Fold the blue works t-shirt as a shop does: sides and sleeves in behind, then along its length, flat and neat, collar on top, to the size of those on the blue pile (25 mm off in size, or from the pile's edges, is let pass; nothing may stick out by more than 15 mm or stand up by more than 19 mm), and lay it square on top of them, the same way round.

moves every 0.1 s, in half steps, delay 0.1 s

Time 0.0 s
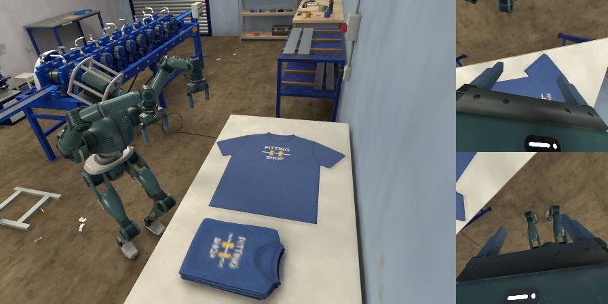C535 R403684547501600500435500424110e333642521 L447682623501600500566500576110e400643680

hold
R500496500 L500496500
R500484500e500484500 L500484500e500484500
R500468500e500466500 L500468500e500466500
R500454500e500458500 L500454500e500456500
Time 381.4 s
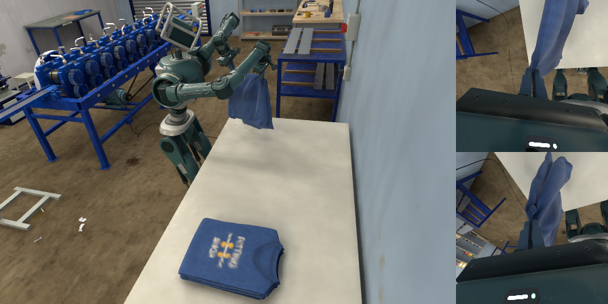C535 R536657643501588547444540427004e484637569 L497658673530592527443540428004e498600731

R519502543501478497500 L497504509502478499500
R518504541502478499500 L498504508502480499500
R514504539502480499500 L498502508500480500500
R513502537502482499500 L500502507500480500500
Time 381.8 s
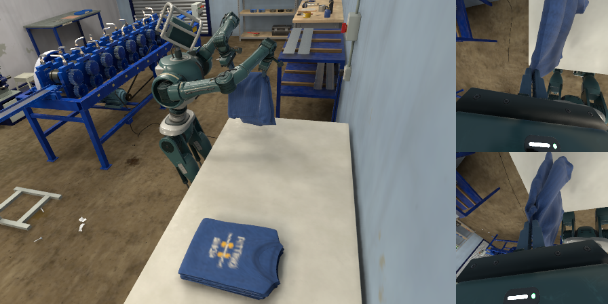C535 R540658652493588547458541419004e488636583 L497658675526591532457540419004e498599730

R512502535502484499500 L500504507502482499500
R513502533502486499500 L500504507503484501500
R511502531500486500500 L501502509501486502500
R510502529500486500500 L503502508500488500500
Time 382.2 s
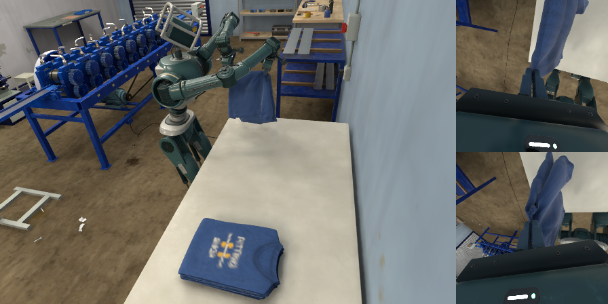C535 R543659660488587547468542415004e489635596 L497659677521591536468541415004e498599730

R507504524500488500500 L501504504499488498500
R499508498 L495510486
R493516471499498498500 L490516468
R490522453 L490520456498500501500e506490455
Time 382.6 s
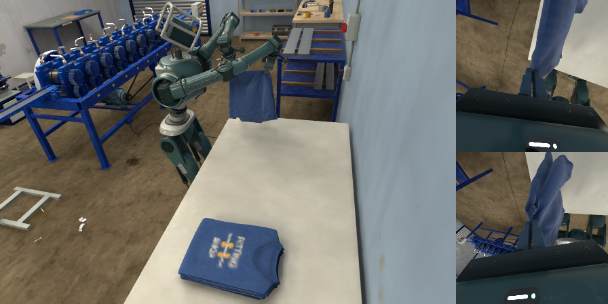C535 R544660664483587546476541412004e488633607 L496660677518591537475541412004e498599729

R487524453498500501500 L487522453
R486526454497500502500 L485526452497500502500
R483528451497500502500 L483528451496500501500
R485532445497500502500 L484532448496500501500
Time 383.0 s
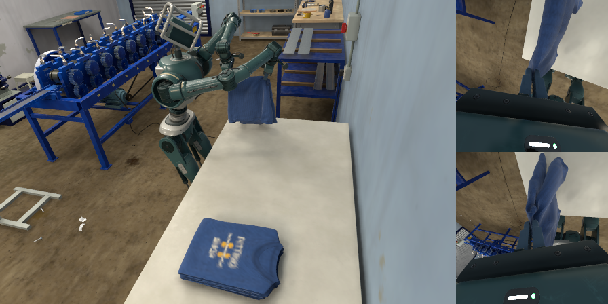C535 R542665654484588544476540412004e490639591 L494665667517592536475540412004e500598718

R485534445496500501500 L485534445494500502500
R484536448494500502500 L485536445494500502500
R484538448 L483540446494500502500
R485544445494498502500 L483542446494500502500e513524445
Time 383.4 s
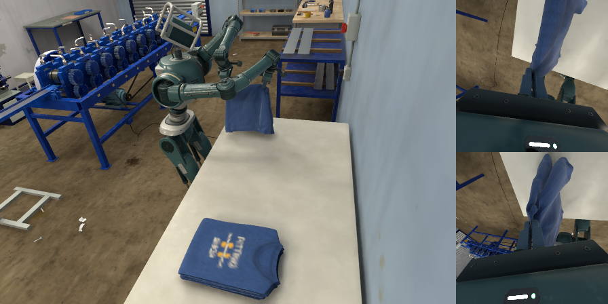C535 R538673642483589542475537411004e488644578 L490673655517593533474536410004e502599705

R485546445492498503500 L485546445492500503500
R486548447492500503500 L485548445491500501500
R485550445491500504500 L484550448491500501500
R485552445491500504500 L483552446489500502500
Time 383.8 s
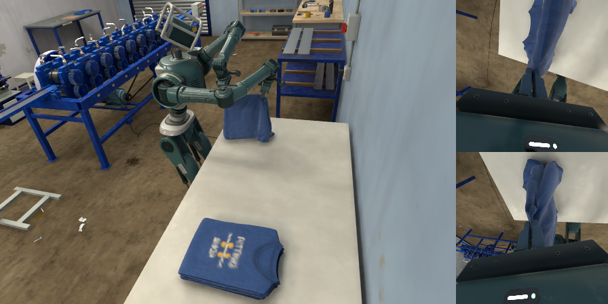C535 R535683630482591537475532409004e485650568 L487683643515595528474532409004e505605692

R484554448489500502500 L486554447488500503500
R484556448488500503500e484512470 L486556447488500503500
R486556447488500503500 L484556448488500503500
R487556449488500503500 L484556448488500503500
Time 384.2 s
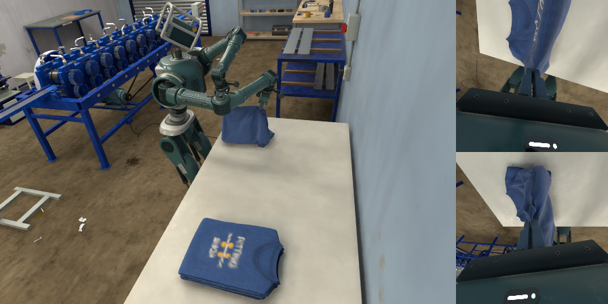C535 R532695618480593530474524407004e481654560 L484695631513597521473524407004e505611681

R485558450488500503500 L484556448486500505500
R485558450488500503500 L485556450485500503500
R485558450488500503500 L485556450485500503500
R485556450488498503500 L485556450486500505500
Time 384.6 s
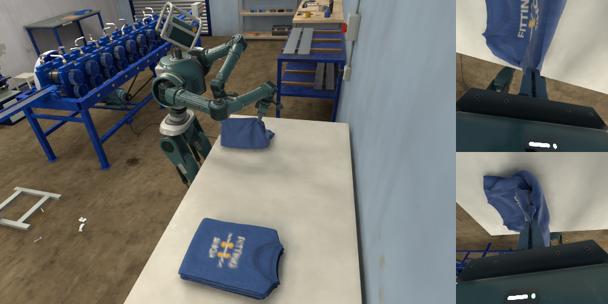C535 R528708607477595521473515405004e477658555 L480708620511599512473514405004e505619672

R485554450486500505500 L485554450488500503500
R486552451488500503500 L485552450488500503500
R486552451488500503500 L485550450487500502500e500552476
R486548451488500503500 L485548452487500502500e508570483
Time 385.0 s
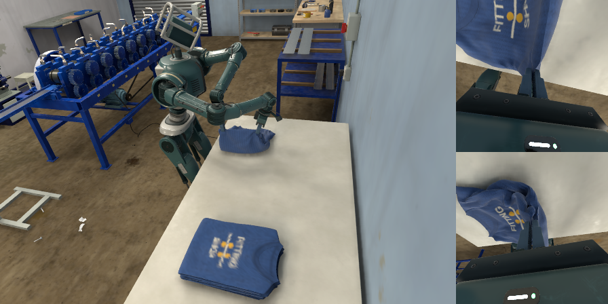C535 R525720596474596513473506404004e474662551 L477720608508600503473505404004e504628664

R487548453488500503500 L486546454486500505500e508580487
R487546453488500503500 L486544454488500503500e504580492
R487544456488500503500 L487542456488500503500e502580492
R488540457488500503500 L488540457488500503500e498574497
